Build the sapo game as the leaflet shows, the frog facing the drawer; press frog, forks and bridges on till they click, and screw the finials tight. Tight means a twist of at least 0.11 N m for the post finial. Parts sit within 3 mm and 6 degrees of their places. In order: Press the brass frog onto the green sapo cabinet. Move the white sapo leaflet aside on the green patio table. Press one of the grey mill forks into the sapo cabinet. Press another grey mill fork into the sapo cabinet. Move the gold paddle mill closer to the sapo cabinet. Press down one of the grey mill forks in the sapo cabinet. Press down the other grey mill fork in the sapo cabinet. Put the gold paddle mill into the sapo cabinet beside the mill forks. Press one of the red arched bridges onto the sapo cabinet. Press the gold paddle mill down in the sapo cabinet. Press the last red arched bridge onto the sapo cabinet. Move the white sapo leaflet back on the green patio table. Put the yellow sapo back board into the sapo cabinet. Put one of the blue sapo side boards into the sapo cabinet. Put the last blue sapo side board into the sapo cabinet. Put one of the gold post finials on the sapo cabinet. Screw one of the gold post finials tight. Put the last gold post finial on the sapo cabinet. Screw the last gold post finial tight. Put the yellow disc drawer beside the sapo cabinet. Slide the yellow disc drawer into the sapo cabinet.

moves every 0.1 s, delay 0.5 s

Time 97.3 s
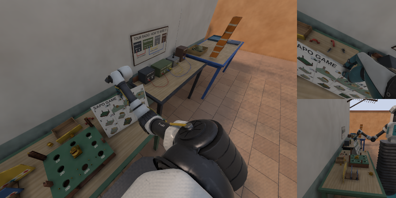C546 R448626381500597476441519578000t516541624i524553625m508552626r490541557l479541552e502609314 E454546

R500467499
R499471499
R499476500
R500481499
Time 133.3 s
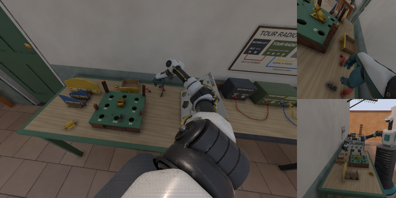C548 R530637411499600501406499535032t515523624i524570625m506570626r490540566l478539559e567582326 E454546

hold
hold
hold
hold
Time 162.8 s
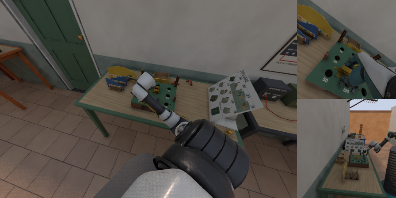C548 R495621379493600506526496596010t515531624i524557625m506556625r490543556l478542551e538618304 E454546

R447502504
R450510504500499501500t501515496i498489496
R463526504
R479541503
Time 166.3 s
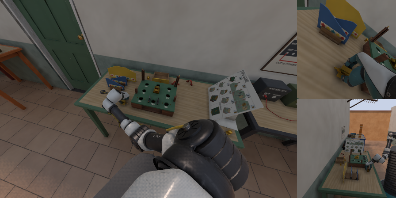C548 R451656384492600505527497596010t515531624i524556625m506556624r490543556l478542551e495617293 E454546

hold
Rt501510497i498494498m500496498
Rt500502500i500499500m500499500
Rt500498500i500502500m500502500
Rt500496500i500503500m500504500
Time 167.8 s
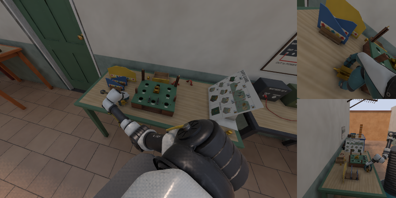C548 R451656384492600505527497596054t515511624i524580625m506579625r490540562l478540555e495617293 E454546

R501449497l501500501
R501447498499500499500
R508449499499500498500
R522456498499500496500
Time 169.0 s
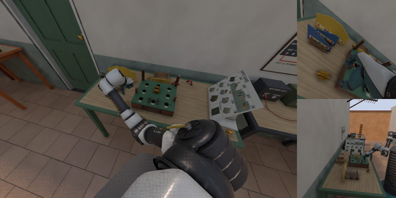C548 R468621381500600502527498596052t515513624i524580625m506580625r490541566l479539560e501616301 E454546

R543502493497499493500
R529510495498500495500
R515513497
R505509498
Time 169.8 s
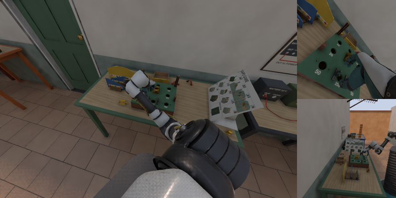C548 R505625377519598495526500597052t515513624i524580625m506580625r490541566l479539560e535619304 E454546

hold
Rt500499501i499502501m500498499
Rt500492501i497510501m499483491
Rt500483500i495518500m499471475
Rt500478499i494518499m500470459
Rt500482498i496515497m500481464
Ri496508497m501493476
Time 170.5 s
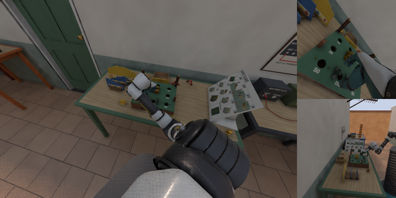C548 R506626377519598495526500596052t515513624i524580625m506580625r490541566l479539560e536619304 E454546

Rt500497499m501499490
Ri498501500m500500495
hold
hold
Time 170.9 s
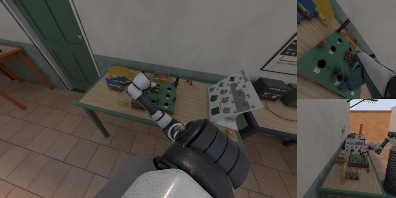C548 R506626377519598495526500596065t515493624i519600626m505547591r490541566l479539560e536619304 E454546

hold
hold
hold
hold
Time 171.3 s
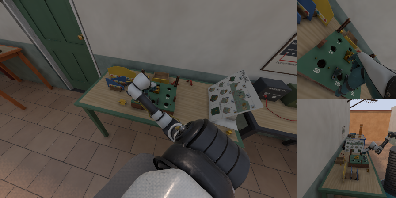C548 R506626377519598495526500596072t515488623i515606623m506544575r490541566l479539560e536619304 E454546

hold
R500500499t500502501i500497501
R500509500t500517502i500483502
R500519500
R499524500t500513500i500488500
R499523499t500508499i500491499
R499514499t500511500i500489500
Rt500508500i500493500
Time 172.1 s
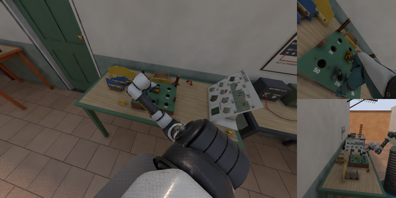C548 R506628377519598495526500596065t515492624i515600625m506544574r490541566l479539560e537619303 E454546

Rt500507500i500496500m500500499r500500499l500500499
Rt500502500i500496500m501500500r500499500l500499500
Rt500502500i500496500m501500500
Rt500503500m500500501
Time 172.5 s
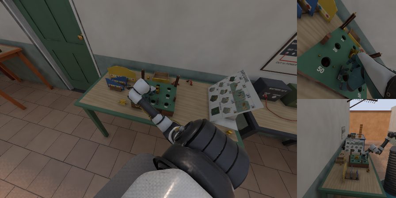C548 R506637377519598494526501596042t515507624i515584625m506544574r490541566l479539560e537621300 E454546

Ri500497500m499500500
R500499499t500503500i500499500r500501500l500501500
Rt500506499i500494499m500500499r500501499l500501499
Rt500501500i500501500m501500500l500501500
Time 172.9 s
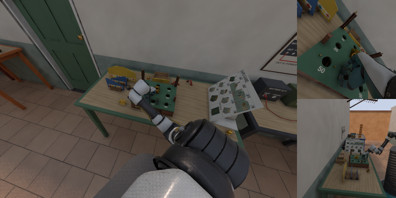C548 R506637377519598495526500596030t515515625i515576625m507544574r490540566l479539560e537621299 E454546

R500499499
Rm500500501
hold
hold
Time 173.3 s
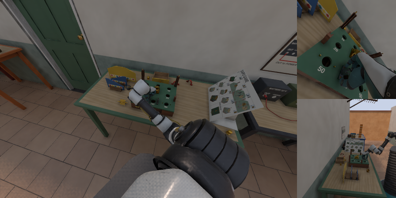C548 R506637377519598495526500596024t515519624i515573625m506544574r490540566l478539559e538621299 E454546

R498498500l501499500
hold
hold
R499499499r500500501
hold
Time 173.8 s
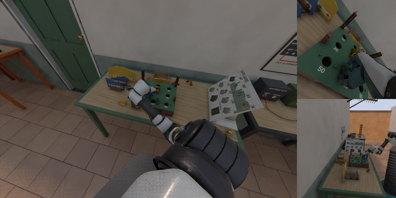C548 R506637377519598495526500596026t515519624i515575625m506543575r490541566l478540559e538621299 E454546

hold
hold
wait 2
R499498499
hold
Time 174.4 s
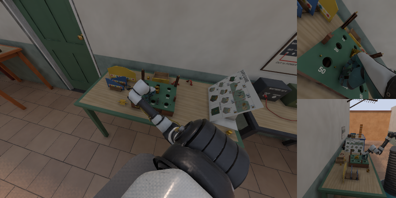C548 R506637377519598495526500596026t515519624i515575625m506543575r490540566l479539560e537621299 E454546

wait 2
Rt500505500i500495500
hold
Rt500505500i500495500
Rt500504500i500495500
Rt500499500i500495500
Rt500503499i500497499m500500499
Rt501507498i501493498m500500498r500500498l500501498
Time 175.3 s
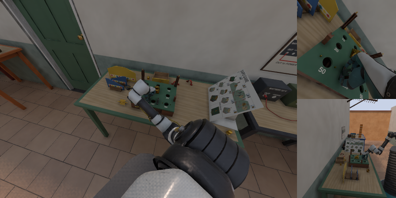C548 R505637378519598495526500596024t515520624i515574625m506543575r490540566l479539560e537621299 E454546

Rt501509498i501492498m500500497r500500497l501500497
Ri501491498m500500497l501500497
Rt500506499i500492498m500500497r500500497l501500497
Rt500504499i501492498m500500497r500500497
Rm500500497l500500498
Rt500503500i501493499m500500497r500500497l500500498
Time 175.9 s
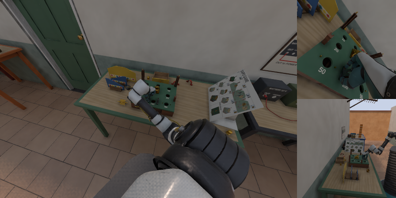C548 R505637378519598495526500596019t515523624i515570625m506544573r490540565l479539559e537621299 E454546

Rt500504500i500497500m500500497l500501498
Rt500505499i500496499m500500497r500501497l500501498
Rt500506499i500495499m500500497
Rt500507499r500501498l500501498
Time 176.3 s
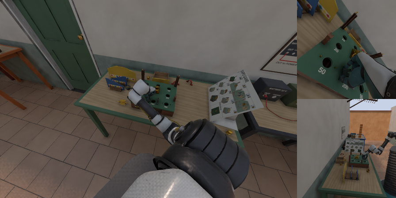C548 R505637378519598495526500596012t515528623i516566625m507544569r490540561l479539555e536621299 E454546

Rm500501498r500501498
Ri501495499l500501499
Ri501494499m500501499r499501499
R500499499r499502499
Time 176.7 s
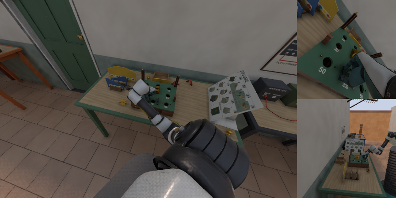C548 R505637378519598495526500596009t515529624i516563624m507544566r490540559l479540553e537621299 E454546

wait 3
R500498499
hold
R500497499
R499497499
R499497499t501509498i501493498
R499496499
hold
R500498499
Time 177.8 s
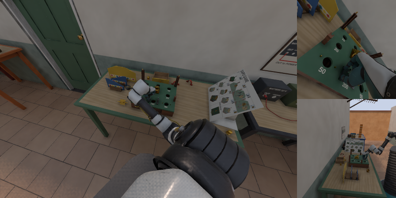C548 R505637377519598494526500596009t515529624i516562625m507545563r490543556l478541551e537621299 E454546

hold
R499498499
hold
hold
hold
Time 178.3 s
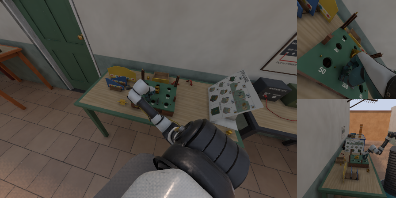C548 R505637377519598494526500596009t515529624i516562625m507545563r490543556l478541551e536621299 E454546

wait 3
R500497500
hold
R500496500
hold
hold
R499496499
R499495499
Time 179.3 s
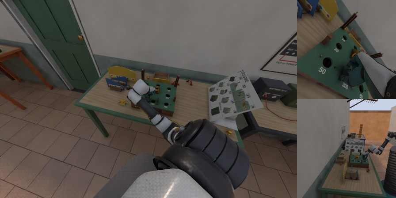C548 R505637378519598494526500596009t515529624i516562625m507545563r490543556l478541551e536621300 E454546

hold
R500498499
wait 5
Rt500505499i500497499
Rt500501500i500499500
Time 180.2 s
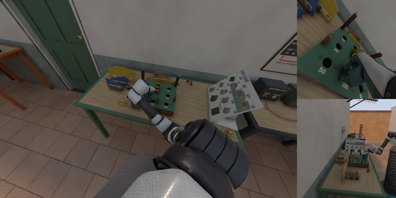C548 R505637378519598495526500596009t515529624i516562625m507545563r490543556l478541551e536621299 E454546

Rt500498500i500502500
Rt500496500i500504500
Rt500491500i500510500m500500502r500499502l500499502
Rt500489500i500512501m500499506r500497503l500499503
Rt500492500m500498507r500498507
Ri499505500m500499507r500500504l501499505
Rm500500505r500500503
Rm500501504r500500502l500500503
Ri500501500r500500502l500500502
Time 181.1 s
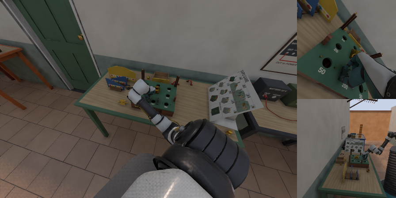C548 R505637378519598495526500596020t515522625i516569625m507545564r490542557l478541552e536621300 E454546

Rr500500502
Rr500500502
Rl501500501
R501494498r500499501
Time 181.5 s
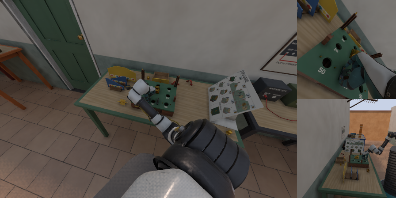C548 R505637378519598495526500596029t515516625i515576625m507543572r490541562l479540557e536621300 E454546

R503486498
R509481497
R517486495
R524493493
R527497492
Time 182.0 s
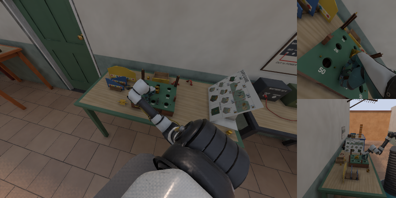C548 R505636377519598494526500596029t515516625i515577625m507544574r490541565l479540559e536621300 E454546

R527499492
R525503492
R518508493
R509513495
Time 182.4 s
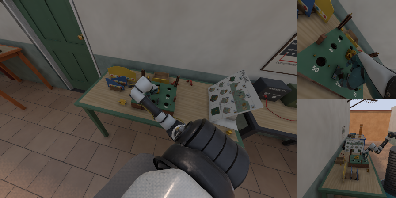C548 R512631376519598495526500596029t515516625i515577625m507544574r490540566l479540559e547618302 E454546

R502512497
R499507498
hold
hold
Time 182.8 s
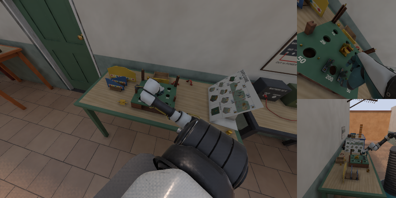C548 R521633373519598495526500597029t515516625i515577625m507544574r490540566l479540559e566609303 E454546

R499498500
Rt500505500i500495500
R498498500
R498499501t500505500i500495500
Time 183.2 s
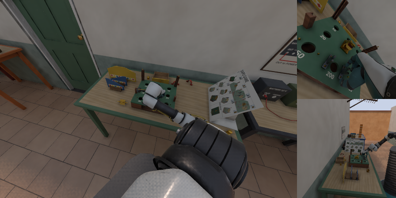C548 R522637372519598495526500596029t515516625i515577625m507544574r490540566l479540559e567610301 E454546

Rt500505500i500495500
Rt500505500i500495500
Rt500505500i500495500
Rt500505500i500495500
Rt500505500i500495500
Rt500505500i500495500
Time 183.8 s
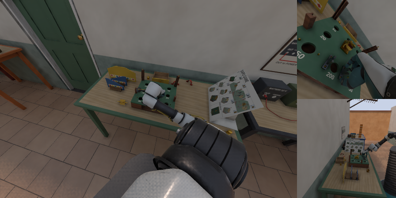C548 R522637373519598495526500596023t515521625i515572625m507544574r490540566l479540559e566610301 E454546

Rt500503500i501495500
Rt500500499
Rt500506498i500495498
Rt501510497i501492497m500500497r500501498l500500498
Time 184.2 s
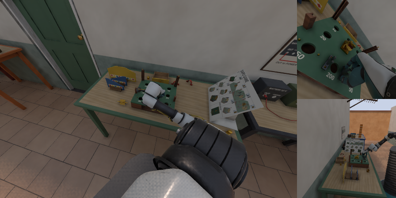C548 R522637373519598495526500596014t515526625i515567625m507544574r490540566l479540559e566610301 E454546

Rt501512497i501490497r500500497
Rm500500497l501500497
Rm500500497r500500497
Rm500500497r500500497l501501498
Rm500500497l500500498
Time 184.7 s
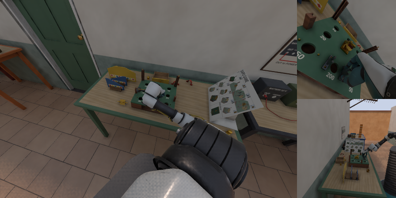C548 R522637373519598495526500596009t515529624i515562625m507544573r490540565l479540559e566610301 E454546

Rm500500497r500500497l500500498
hold
Rm500500497r500501497l500501498
hold
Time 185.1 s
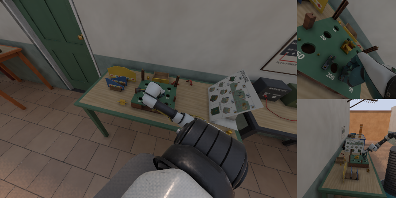C548 R522637373519598495526500596009t515530624i515562625m507544569r490540561l479540555e566610301 E454546

Rm500500497r500501498l500501498
R499497500
hold
Rm499501499r500501499l500501499
R499497500
R499496500
Rr499502499
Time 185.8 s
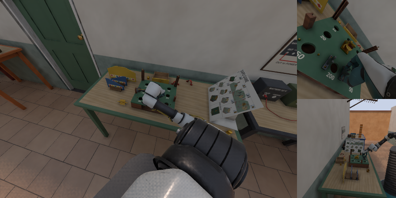C548 R522637373519598495526500596009t515530624i515562625m507544564r490541557l478541552e566610301 E454546

R499499499
hold
hold
hold
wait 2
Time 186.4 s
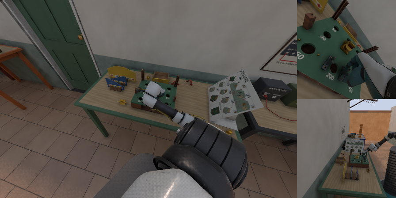C548 R522637373519598495526500596009t515529624i515561625m506545563r490543556l478542551e566610301 E454546

R499498500t501506499i501495499
Rt500501500i500499500
Rt500498500i500502500
Rt500496500i499504500
Rt500492500i500511500m500500502r500499502l500499501
Rt500486500i500515500m500498504r500498504l501498503
Rt500491500m500498508r501496505l501498506
Rm500500506r500499506l501499504
Rm500500506r500500504
Rm500500504r500500502l500500502
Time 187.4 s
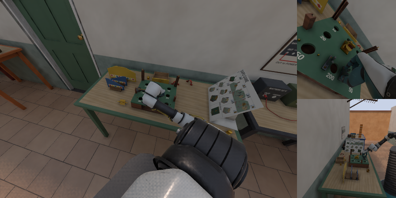C548 R522637373519598495526500596015t515526625i515565626m506545563r489543555l478542551e566610301 E454546

Rr500500502
Rr500500502
R499492499m500500501r500500502l500500502
R498478498r500500502
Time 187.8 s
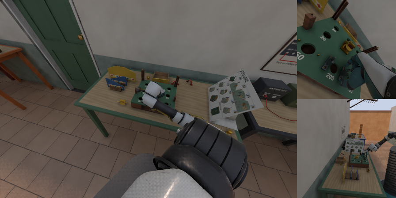C548 R522637373519598495526500596031t515515625i515578626m506544570r490540562l479540556e566610301 E454546

R494467498
R485464499l501499501
R473471502501500502500
R460484505501500503500
